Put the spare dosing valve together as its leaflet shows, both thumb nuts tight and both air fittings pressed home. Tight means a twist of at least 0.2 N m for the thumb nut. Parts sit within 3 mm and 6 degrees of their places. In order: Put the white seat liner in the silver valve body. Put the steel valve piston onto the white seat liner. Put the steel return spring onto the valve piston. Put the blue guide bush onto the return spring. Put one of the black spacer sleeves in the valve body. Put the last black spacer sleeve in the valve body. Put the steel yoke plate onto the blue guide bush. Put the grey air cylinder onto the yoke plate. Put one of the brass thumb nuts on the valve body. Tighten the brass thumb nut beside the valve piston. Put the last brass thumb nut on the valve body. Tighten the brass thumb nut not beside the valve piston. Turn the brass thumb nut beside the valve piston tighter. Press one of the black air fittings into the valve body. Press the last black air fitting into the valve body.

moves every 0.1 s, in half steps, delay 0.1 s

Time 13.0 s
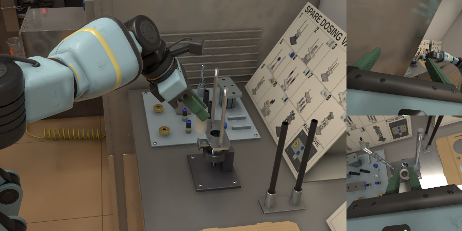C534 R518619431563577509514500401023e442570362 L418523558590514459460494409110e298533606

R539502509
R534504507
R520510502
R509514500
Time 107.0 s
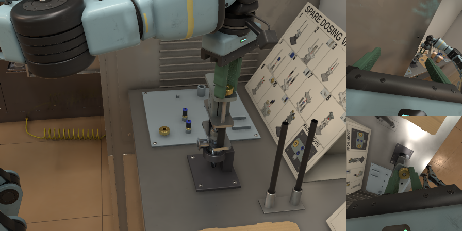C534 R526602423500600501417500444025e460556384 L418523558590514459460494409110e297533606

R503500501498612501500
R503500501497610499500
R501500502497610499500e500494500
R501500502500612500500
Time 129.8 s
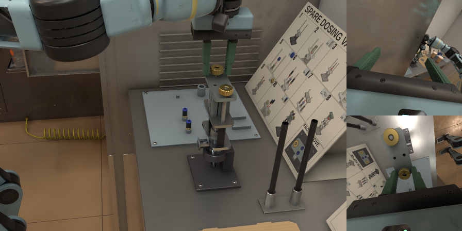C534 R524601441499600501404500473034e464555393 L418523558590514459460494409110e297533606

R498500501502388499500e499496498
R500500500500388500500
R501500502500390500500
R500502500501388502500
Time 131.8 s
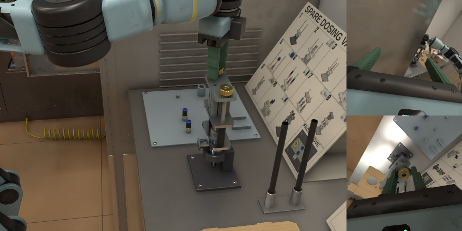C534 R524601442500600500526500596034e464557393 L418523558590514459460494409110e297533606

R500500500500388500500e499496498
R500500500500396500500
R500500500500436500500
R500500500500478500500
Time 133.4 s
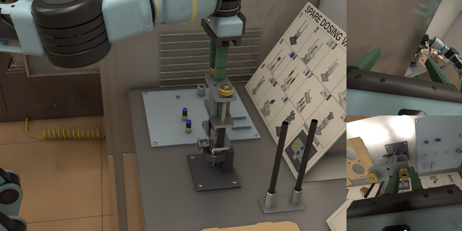C534 R524602441501600500499500600025e464557393 L418523558590514459460494409110e298533606

R500500500500612500500e502494504
R498500501498612501500
R498500501497612499500
R499500503497610499500
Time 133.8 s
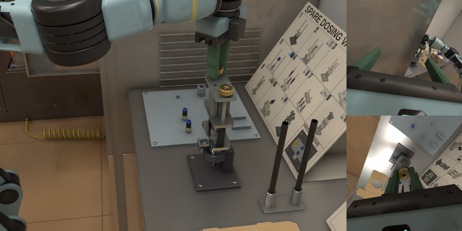C534 R524602441501600499574500567025e464556393 L418523558590514459460494409110e297533606

R499500503498610501500
R501500502500612500500
R501500502500612500500e501494502
R501500502500610500500
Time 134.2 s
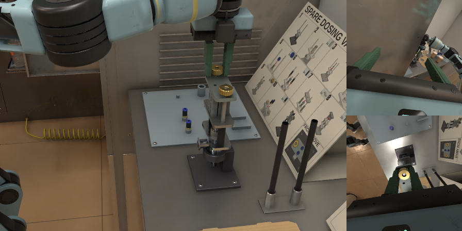C534 R523602441500600499600500491025e464556393 L418523558590514459460494409110e297533606

R501500502500612500500
R501500502498612501500
R501500502497610499500
R501500502499610498500
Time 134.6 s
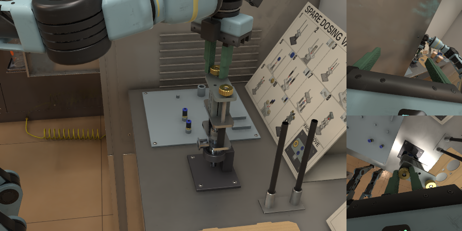C534 R523602441499600499560500420025e464556394 L418523558590514459460494409110e297533606

R501500502499612498500e499494498
R501500502499612498500
R501500502499610498500
R501500502498612501500
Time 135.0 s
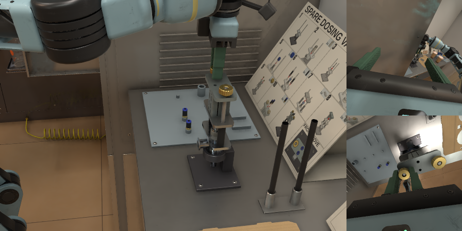C534 R523602442499600501481501402025e464555393 L418523558590514459460494409110e298533606

R501500502498612501500
R501500502497612499500
R503500501497610499500e498492501
R501500502498610501500
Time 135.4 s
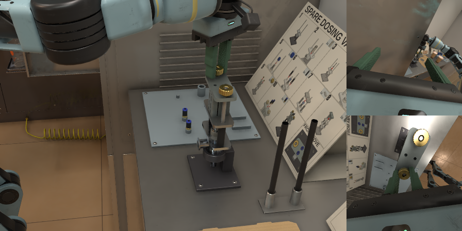C534 R523602442500600501415500448025e464555393 L418523558590514459460494409110e298533606

R500500500500612500500
R500500500498610501500
R500500500498612501500
R500500500500604500500
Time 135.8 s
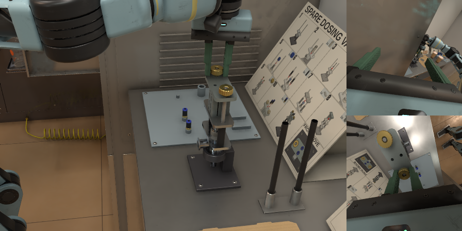C534 R523602442500600501404500528025e464555393 L418523558590514459460494409110e297533606

R500500500500564500500
R500500500500524500500
hold
hold
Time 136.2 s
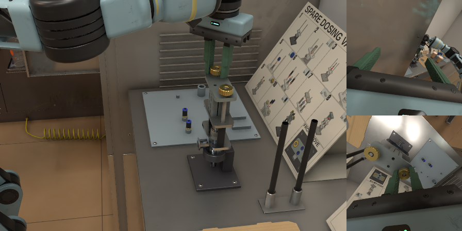C534 R524602442501600501416500555025e464555393 L418523558590514459460494409110e297533606

R500500500500500500510
R500500500500500500509
hold
hold
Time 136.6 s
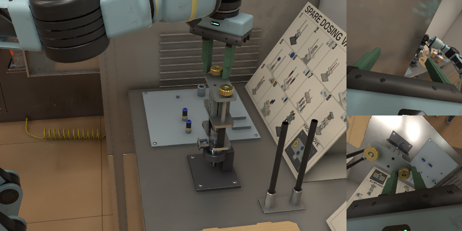C534 R523602442501600501416500555034e464555393 L418523558590514459460494409110e297533606

R500500500500492500500
R500500500500454500500e501494502
R500500500500412500500
R500500500500392500500
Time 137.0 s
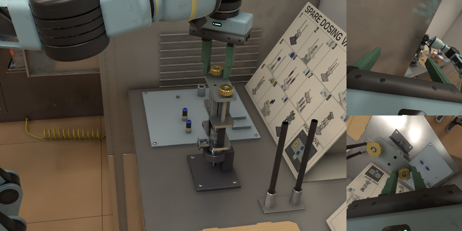C534 R523602442500600501403500523034e464554393 L418523558590514459460494409110e297533606

R500502500500390500500
R500500500500390500500
R500500500501388502500
R500500500503388501500e501498502
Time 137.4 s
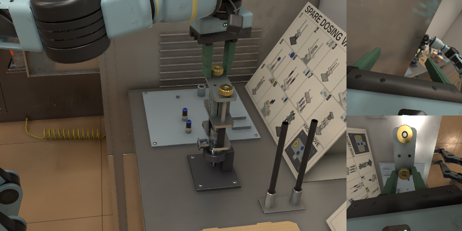C534 R523602442499600500417500444034e464555393 L418523558590514459460494409110e297533606

R500500500502390499500
R500498500502388499500
R498500501500390500500
R500500500500390500500
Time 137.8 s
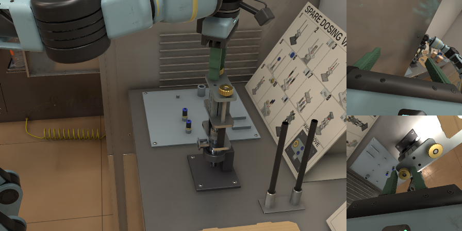C534 R523602442499600501486500401034e464555393 L418523558590514459460494409110e297533606

R500502500500388500500
R500500500501388502500
R500500500501390502500e497496499
R500500500502388499500
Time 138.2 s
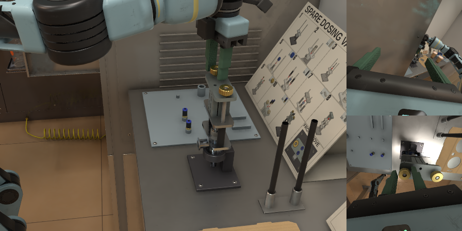C534 R523602442499600499564500423034e464556394 L418523558590514459460494409110e297533606

R500500500502388499500
R500500500500390500500
R502500499501388502500
R500500500501388502500
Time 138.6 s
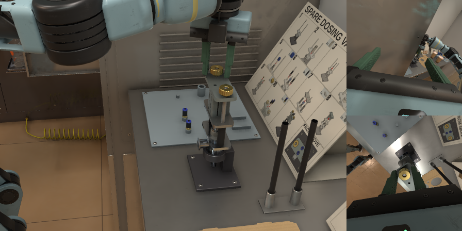C534 R523602442500600499600500495034e464556394 L418523558590514459460494409110e297533606

R500500500500388500500
R500500500502388499500e498496496
R500500500503390501500
R500500500501390502500
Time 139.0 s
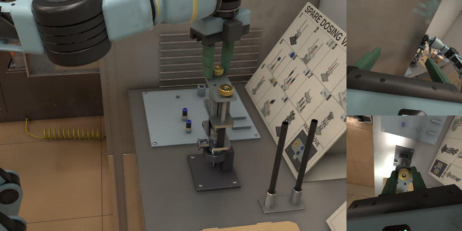C534 R523602442501600500571500571034e464556393 L418523558590514459460494409110e297533606

R500500500500388500500
R502500499500390500500
R502500499500390500500
R500500500500388500500
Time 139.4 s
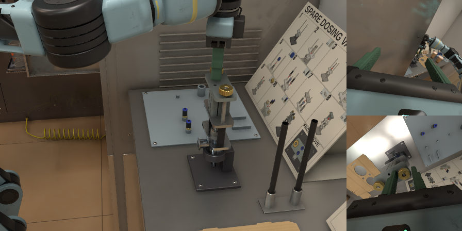C534 R524602442501600500495500600034e464557393 L418523558590514459460494409110e297533606

R498500501501396502500e500498500
R500500500501436502500
R501500502500476500500
hold
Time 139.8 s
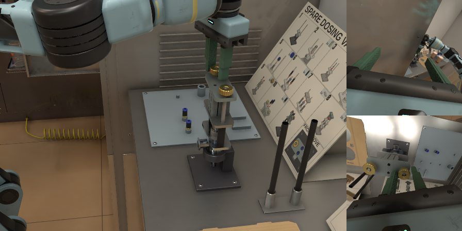C534 R524602442501600500447500585034e464557393 L418523558590514459460494409110e298533606

R500500500
R499500498500502500466
hold
R500500500500500500500
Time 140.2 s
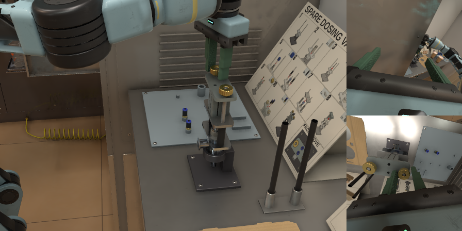C534 R524602442501600500448500585026e464557393 L418523558590514459460494409110e298533606

hold
R500500500500506500500
R500500500500544500500
R500500500500582500500
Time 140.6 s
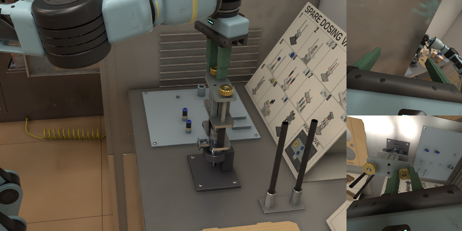C534 R524602442501600500459500591025e464557393 L418523558590514459460494409110e297533606

R500500500500600500500
R500500500499602498500e501494502
R500500500497604499500
R500500500498604501500
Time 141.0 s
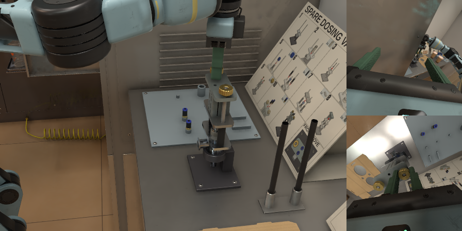C534 R524602441501600500534500594025e464556393 L418523558590514459460494409110e297533606

R500500500498604501500
R501500502497604499500
R501500502497604499500
R501500502500602500500e500492500
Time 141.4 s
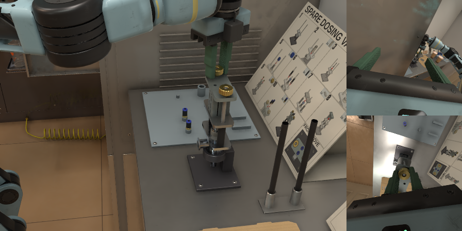C534 R523602441500600499590500543025e464557393 L418523558590514459460494409110e297533606

R501500502500604500500
R501500502497604499500
R501500502497604499500
R501500502500604500500
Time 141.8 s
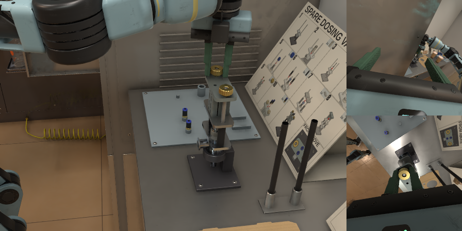C534 R523602441499600499594500467025e464556394 L418523558590514459460494409110e298533606

R501500502500604500500
R501500502499604498500
R501500502499604498500
R501500502499602498500e497492497
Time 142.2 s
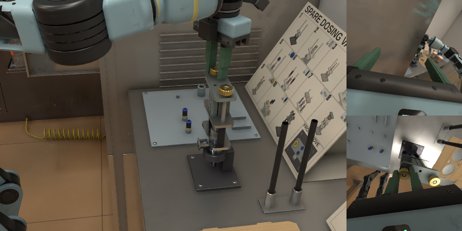C534 R523602441499600500544500410025e464556393 L418523558590514459460494409110e298533606

R501500502499604498500
R501500502499604498500
R501500502500602500500
R501500502498604501500
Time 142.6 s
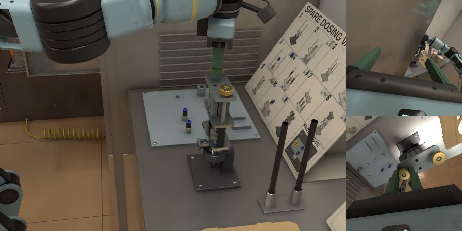C534 R523602442499600501468501405025e464555393 L418523558590514459460494409110e298533606

R501500502498604501500
R501500502497604499500
R501500502497604499500
R501500502498604501500e498492501
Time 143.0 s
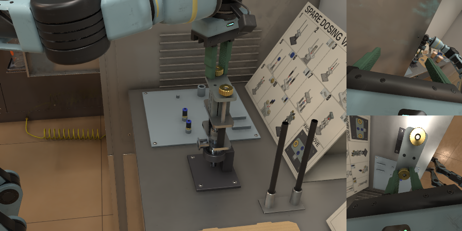C534 R523602442500600501411500455025e464555393 L418523558590514459460494409110e298533606

R501500502500604500500
R501500502500604500500
R501500502500604500500
R501498502498596501500
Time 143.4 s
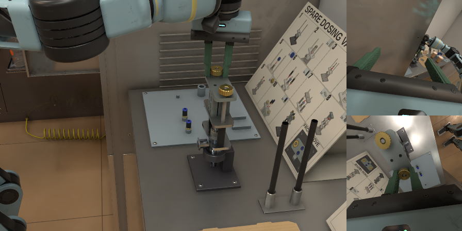C534 R523602442501600501405500530025e464555392 L418523558590514459460494409110e297533606

R501498502498560501500
R501498502500522500500
hold
hold
